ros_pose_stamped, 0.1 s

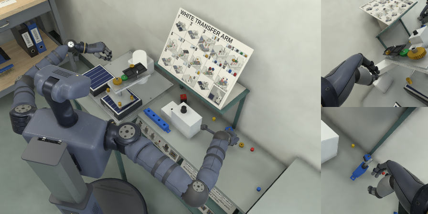R 301 -623 859, 0 1 -100, 89 -46 0, 35, tips 15 22 124, 24 72 125, 6 72 125, -10 40 66, -22 39 59. L 652 82 988, 20 -48 -85, -31 80 -52, 0, tips 13 -40 124, 24 -49 124, 7 -50 125, -10 -41 61, -22 -40 55. Base. Camera -496 -497 2101, 61 15 -78, 22 -98 -2
right_pose: {position: {x: 0.3006, y: -0.6225, z: 0.8586}, orientation: {x: -0.855, y: -0.519, z: -0.003, w: 0.003}}
right_gripper: {position: 0.0349}
right_thumb: {thumb_x: 0.0153, thumb_y: 0.0218, thumb_z: 0.1239}
right_index: {index_x: 0.0239, index_y: 0.0716, index_z: 0.1253}
right_middle: {middle_x: 0.0062, middle_y: 0.0717, middle_z: 0.1251}
right_ring: {ring_x: -0.0100, ring_y: 0.0402, ring_z: 0.0663}
right_little: {little_x: -0.0216, little_y: 0.0385, little_z: 0.0592}
left_pose: {position: {x: 0.6525, y: 0.0825, z: 0.9881}, orientation: {x: -0.181, y: 0.946, z: -0.264, w: 0.054}}
left_gripper: {position: 0.0000}
left_thumb: {thumb_x: 0.0133, thumb_y: -0.0400, thumb_z: 0.1239}
left_index: {index_x: 0.0237, index_y: -0.0489, index_z: 0.1244}
left_middle: {middle_x: 0.0067, middle_y: -0.0502, middle_z: 0.1252}
left_ring: {ring_x: -0.0097, ring_y: -0.0407, ring_z: 0.0609}
left_little: {little_x: -0.0215, little_y: -0.0403, little_z: 0.0553}
base: {forward: 0.0000, left: 0.0000, turn_left: 0.000}

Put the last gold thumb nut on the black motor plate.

right_pose: {position: {x: 0.3254, y: -0.6644, z: 0.8324}, orientation: {x: -0.889, y: -0.458, z: -0.002, w: -0.002}}
right_thumb: {thumb_x: 0.0149, thumb_y: 0.0224, thumb_z: 0.1244}
right_index: {index_x: 0.0240, index_y: 0.0714, index_z: 0.1250}
right_middle: {middle_x: 0.0061, middle_y: 0.0715, middle_z: 0.1250}
right_ring: {ring_x: -0.0100, ring_y: 0.0402, ring_z: 0.0664}
right_little: {little_x: -0.0211, little_y: 0.0386, little_z: 0.0587}
left_pose: {position: {x: 0.6532, y: 0.0824, z: 0.9875}, orientation: {x: -0.181, y: 0.946, z: -0.264, w: 0.054}}
left_thumb: {thumb_x: 0.0125, thumb_y: -0.0426, thumb_z: 0.1231}
left_index: {index_x: 0.0233, index_y: -0.0486, index_z: 0.1249}
left_middle: {middle_x: 0.0065, middle_y: -0.0483, middle_z: 0.1243}
left_ring: {ring_x: -0.0098, ring_y: -0.0404, ring_z: 0.0615}
left_little: {little_x: -0.0213, little_y: -0.0403, little_z: 0.0552}
